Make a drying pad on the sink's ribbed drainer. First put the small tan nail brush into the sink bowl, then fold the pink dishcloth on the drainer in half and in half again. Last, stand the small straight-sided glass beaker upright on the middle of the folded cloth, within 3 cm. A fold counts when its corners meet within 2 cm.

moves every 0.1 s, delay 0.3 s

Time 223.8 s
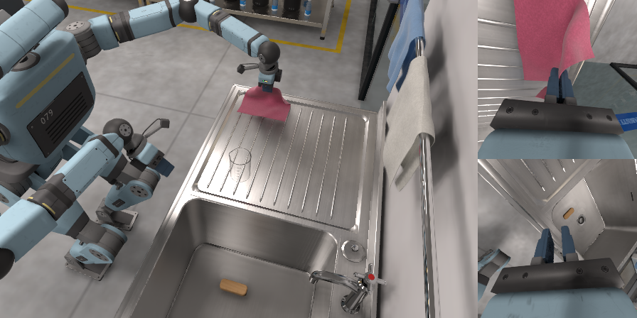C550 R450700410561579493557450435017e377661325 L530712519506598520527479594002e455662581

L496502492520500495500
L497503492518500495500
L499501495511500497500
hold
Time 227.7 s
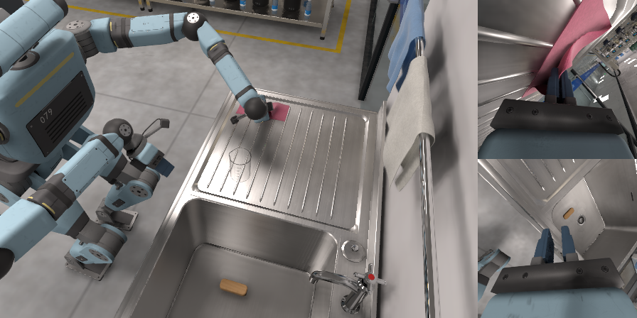C550 R450700410561579493557450435017e377660325 L526727509521565573476431569002e462665553

L499494501497493494500
L499488501495487487500
L499485502494486485500
L499486502494486484500e499492506
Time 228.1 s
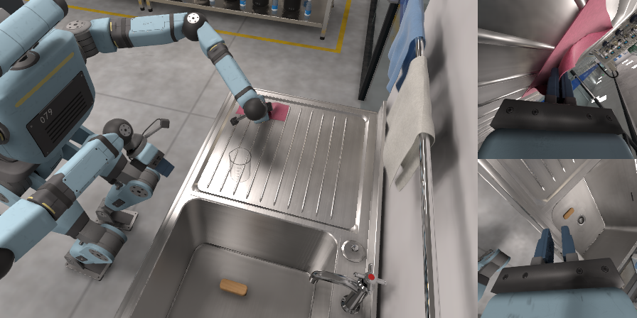C550 R450700410561579493557450435017e377660325 L525727509521566573473433569002e462666553

L499490502495484483500
L499493501495482481500
L499495501494482481500e499493501
L499495501494482481500e499489499
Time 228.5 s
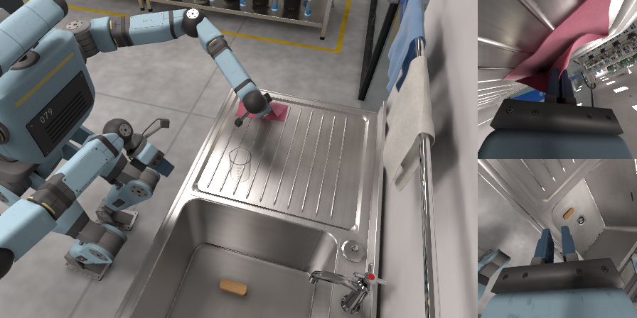C550 R450700410561579493557450435017e377660325 L525721510521567571443449565002e461664556

L498494501494481480500e499494502
L499495501495483481500
L500497501497490489500
L500500500499496497500
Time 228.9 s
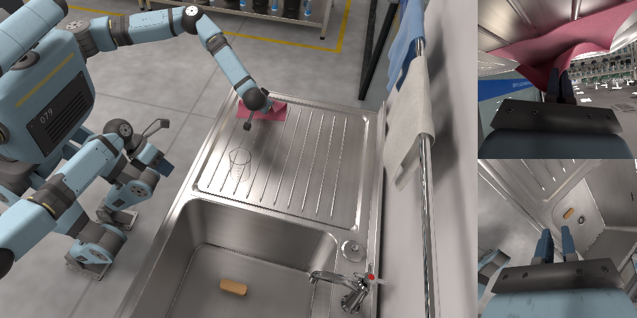C550 R450700410561579493557450435017e377660325 L524719510521567571416476548002e461661557

hold
L500500500
hold
hold
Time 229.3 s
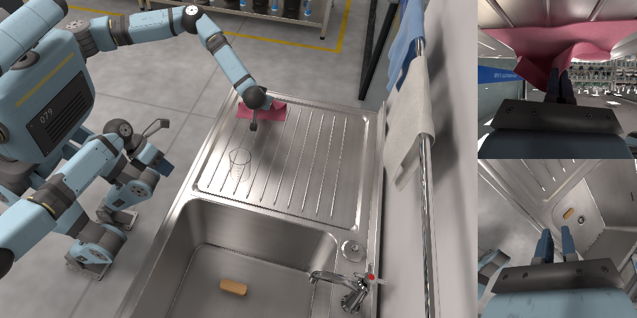C550 R450700410561579493557450435017e377660325 L524718510520567572407490536002e461661558

hold
L498493500501500499500
L497485501501499498500e498485500
L497482502501499498500e497478498
L496482502502499498500e497483500
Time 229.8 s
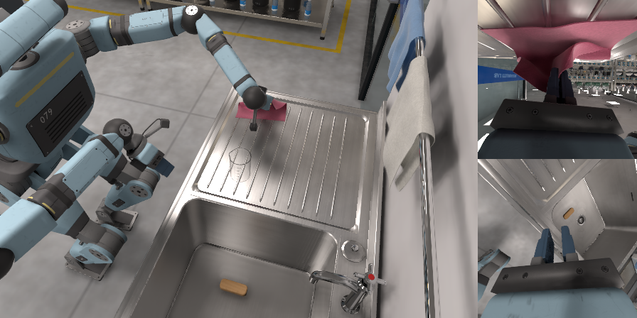C550 R450700410561579493557450435017e377660325 L524718510520567571407489536002e461661558

L497483502502498498500e498489501
L497484502502498498500e498489500
L497484502502499498500e497485499
L497485502502499498500e496483498
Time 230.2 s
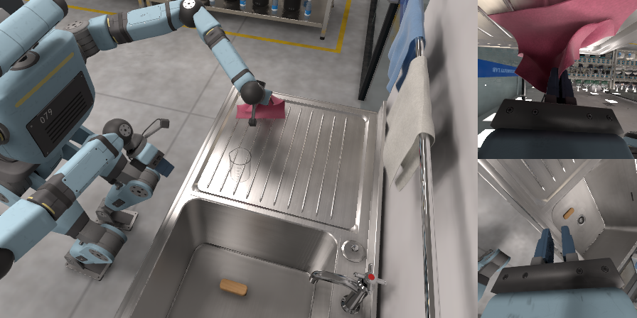C550 R450700410561579493557450435017e377660325 L523711511522565573407491535002e460654558

L498491501e497488498
Le499495498
hold
hold
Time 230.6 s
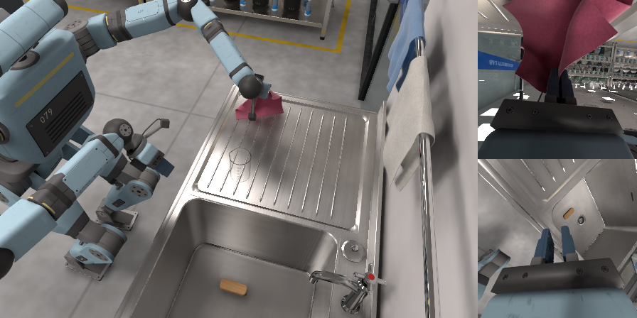C550 R450700410561579493557450435017e377660325 L521704512522562576406493533002e458648558

hold
hold
hold
hold
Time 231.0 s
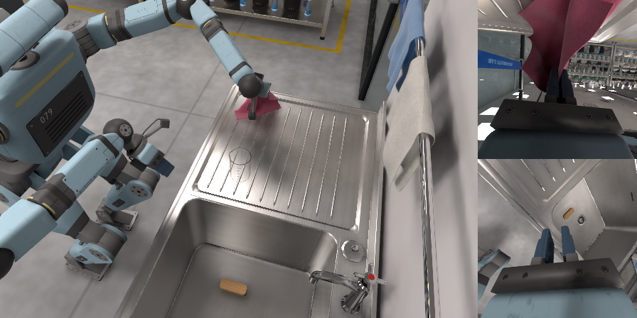C550 R450700410561579493557450435017e377660325 L521703512522562576406493533002e458646557

hold
hold
hold
hold
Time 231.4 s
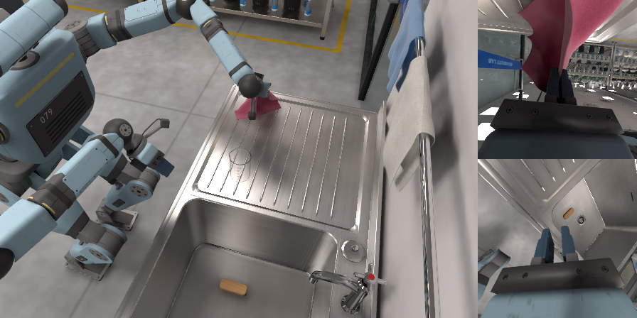C550 R450700410561579493557450435017e377660325 L521703512522562576406493533002e458646557

hold
hold
hold
hold
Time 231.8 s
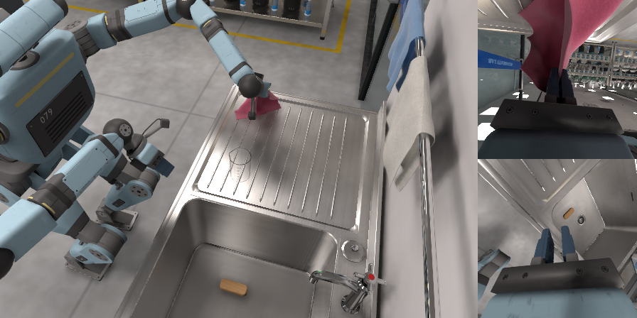C550 R450700410561579493557450435017e377660325 L521703512522561576406493533002e458646557

hold
hold
hold
hold
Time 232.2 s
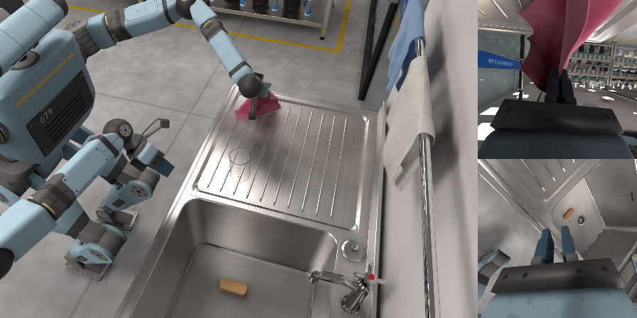C550 R450700410561579493557450435017e377660325 L521703512522562576406493533002e458646557

hold
hold
L498489499503507506500
L496478498506515513500
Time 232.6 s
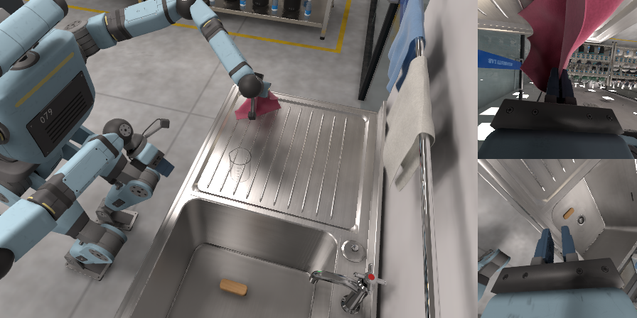C550 R450700410561579493557450435017e377660325 L521703512522562576406493533002e458646557

L494475497507517515500
L494476497507517515500
L494479498507517514500
L494481498507518513500e493482505
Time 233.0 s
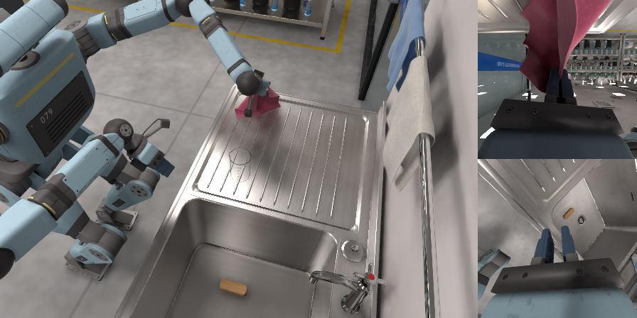C550 R450700410561579493557450435017e377660325 L521698512525560576411482543002e457643558

L494486498507519511500e492483507
L495490499507520509500e492486511
L496493499507521508500e493489512
L495493498507521508500e493490513
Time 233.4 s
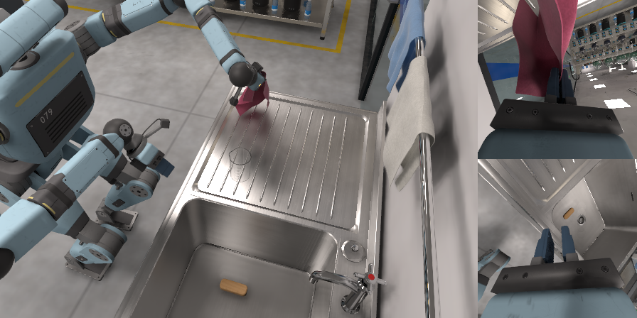C550 R450700410561579493557450435017e377660325 L518689511533558575432460561002e454636560

L494494498507521508500e492489514
L494493498507522508500e491489514
L494494498507522508500e491491516
L494494499507521508500e491491516
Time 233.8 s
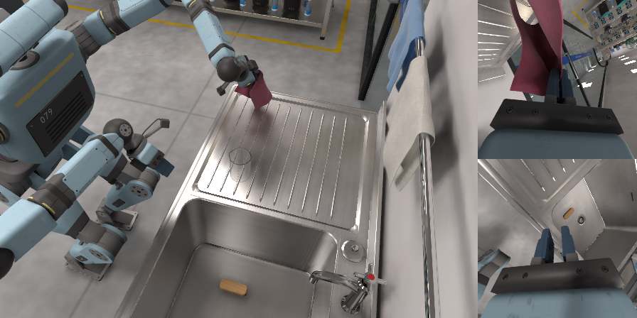C550 R450700410561579493557450435017e377660325 L515685510548556568460445573002e451630565

L494495498507521507500
L494495498507521508500
L493496498507521508500
L493497499507521507500e493503522
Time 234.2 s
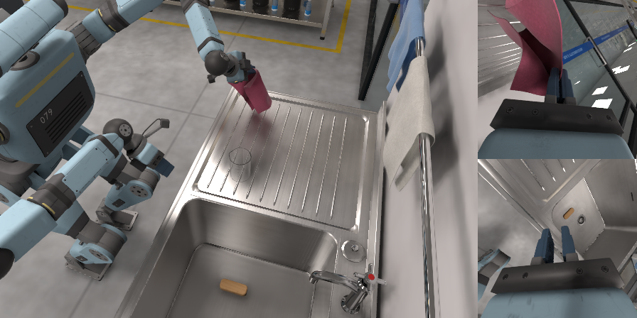C550 R450700410561579493557450435017e377660325 L513682509562556555493434574002e447626572

L494497499507521505500e495510525
L496497499507522503500
L496498499508523502500
L496498498508522501500
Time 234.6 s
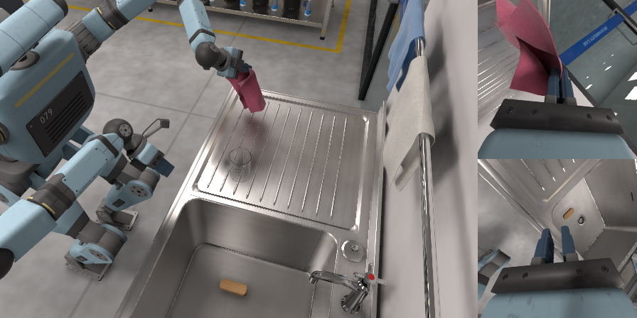C550 R450700410561579493557450435017e377660325 L510680508571558539524427564002e444625580

L496499498507522501500
L495500498508522502500
L495500499508523502500e492512523
L495500499507523502500e492516525
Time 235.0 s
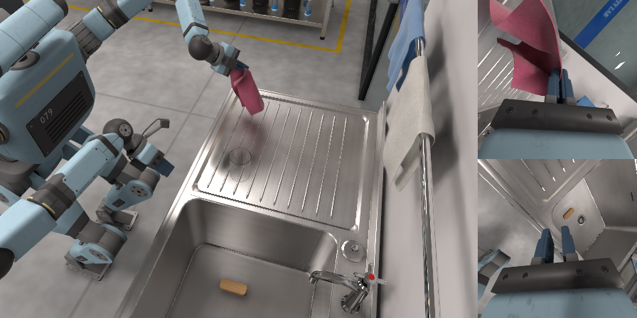C550 R450700410561579493557450435017e377660325 L508679507580557520545422542002e440628590

L494501499507522501500
L494500499508522501500
L494500498508522502500
L494500499507521502500
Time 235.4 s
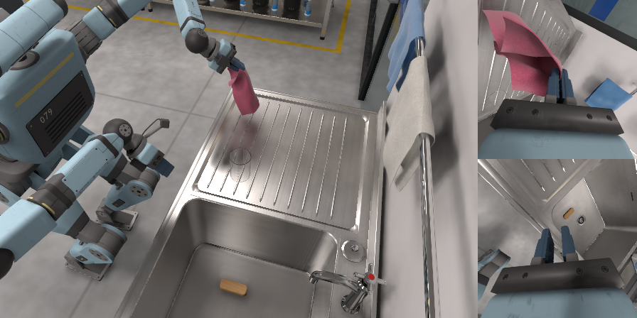C550 R450700410561579493557450435017e377660325 L505679507581558498558420514002e436632601

L497500500504513501500
L499500500501504500500
hold
hold
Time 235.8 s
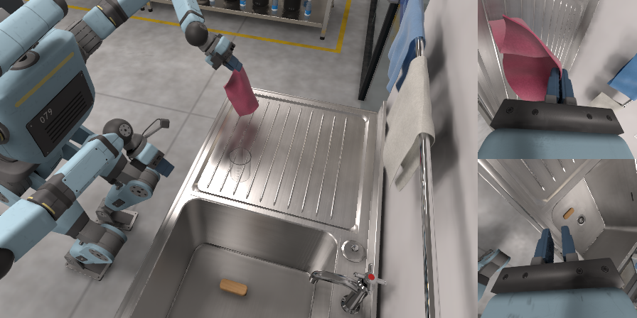C550 R450700410561579493557450435017e377660325 L503679506576561479559421485002e432635608

hold
hold
hold
hold
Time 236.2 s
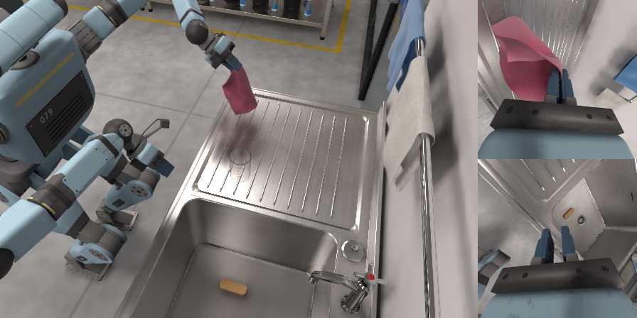C550 R450700410561579493557450435017e377660325 L502679506575562477559421482002e431636609

hold
hold
hold
hold
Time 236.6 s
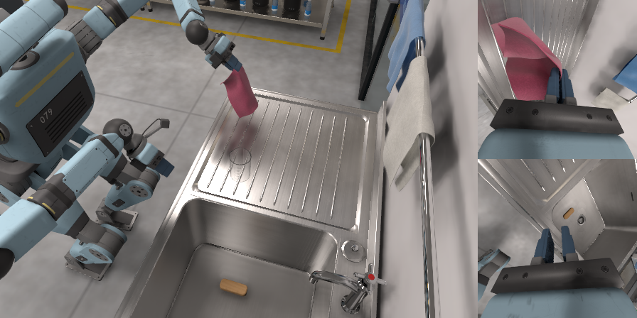C550 R450700410561579493557450435017e377660325 L502679506575562477559421482002e431636609

hold
hold
hold
hold
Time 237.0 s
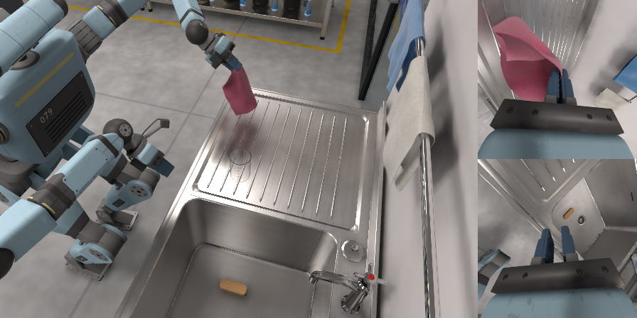C550 R450700410561579493557450435017e377660325 L502679506575562477559421482002e431636609

hold
hold
hold
hold
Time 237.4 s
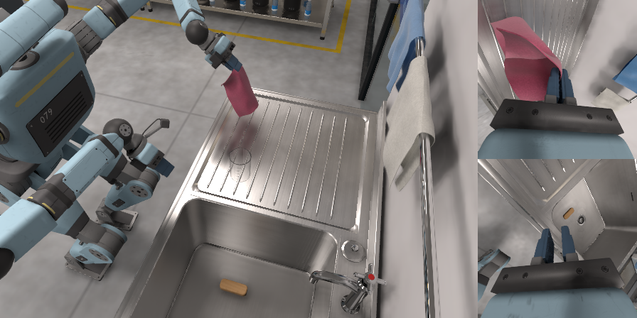C550 R450700410561579493557450435017e377660325 L502679506575562477559421482002e431636609

hold
hold
hold
hold
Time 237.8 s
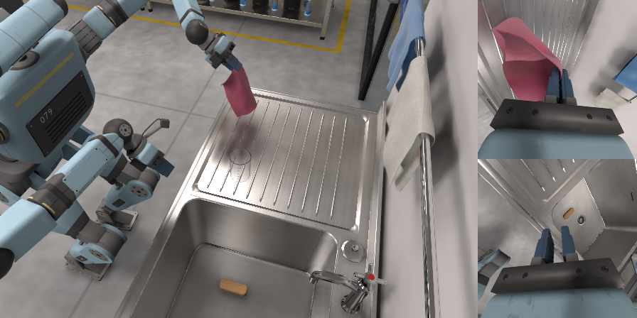C550 R450700410561579493557450435017e377660325 L502679506575562477559421482002e431636609

hold
hold
hold
hold
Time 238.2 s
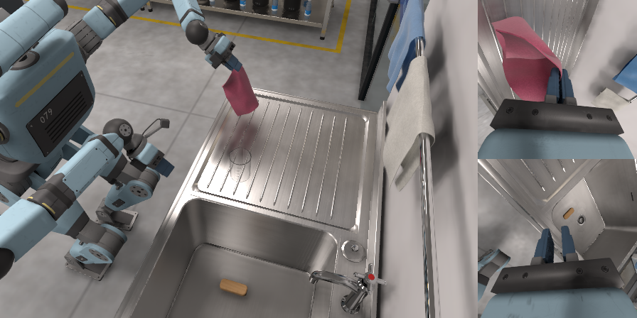C550 R450700410561579493557450435017e377660325 L502679506575562477559421482002e431636609

hold
hold
R502498505501500500504 L500500499500501501500
R505496511504501499507 L501500497500502503500
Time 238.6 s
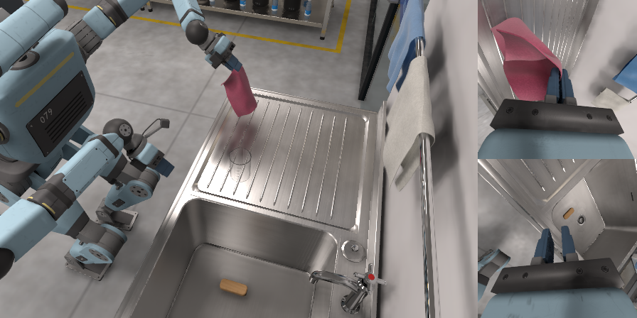C550 R450700410561579493557450435017e377660325 L502679506575562477559421482002e431636609

R509494521507501498500 L502500495499504505500e500495497
R514491530509500498504 L501500493499506508500
R518488539512500498500e523500520 L501500491498507510500
R521485547515500497503 L502500490497508512500
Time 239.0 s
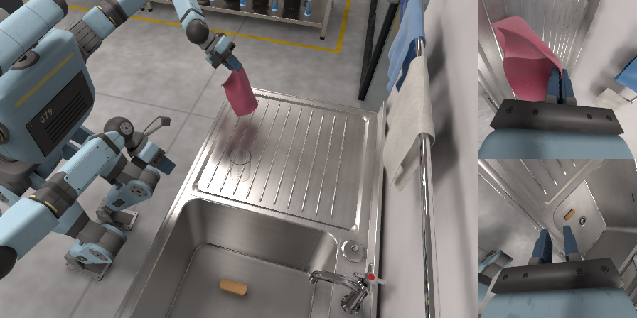C550 R451699413561579494556451433024e378660326 L503679506574563475560422481002e432636609

R523483553517500496500 L502500489497509514500
R524483556518500496504 L502499487497510515500
R525482557518500496500e529508534 L501499487497510515500
R526481557518501496503 L501499488497509514500
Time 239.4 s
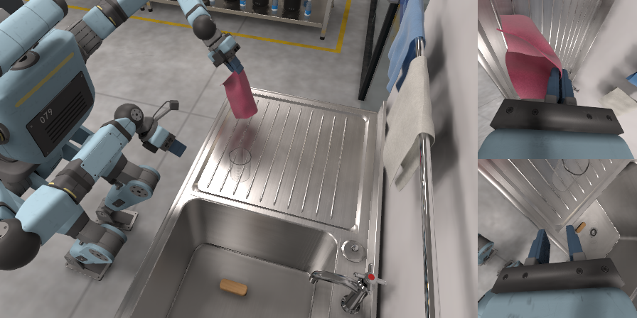C550 R459694430564576508555462425031e389661334 L503679502561572466569431477002e432634607

R524481554518501496500 L501499489497509514500
R521483549517500496503 L501498489497509513500
R518487541514500497500 L501499490498507511500
R515489534511500497504e513506525 L501499492499506509500e508502490
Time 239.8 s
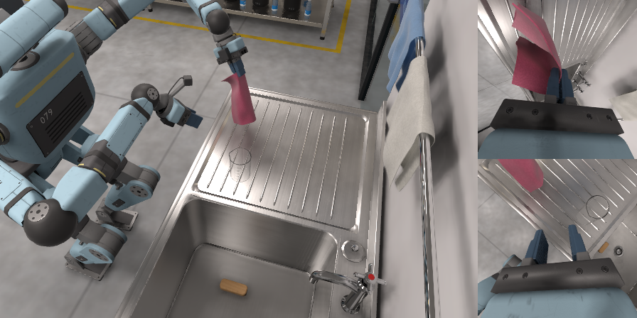C550 R470686455568568527552481417038e402665350 L504679496537581456579447469002e436636603

R511491524508500497500 L500499496499504506500
R506494514505500498500 L500499497499502503500
R502498506
L500500499500500501500
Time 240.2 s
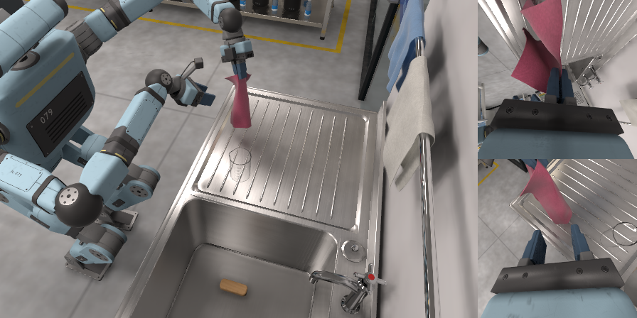C550 R478680474571558541551497414045e410670363 L504678492517585450583460461002e441639599

hold
R500500500
hold
hold
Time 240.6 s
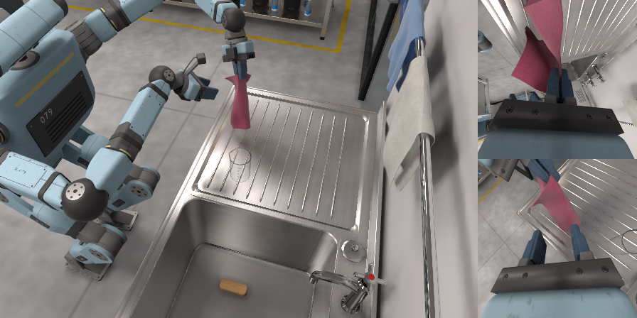C550 R480678478572555543551500414045e411671366 L504678491514585449583462460002e442639598

hold
hold
hold
hold
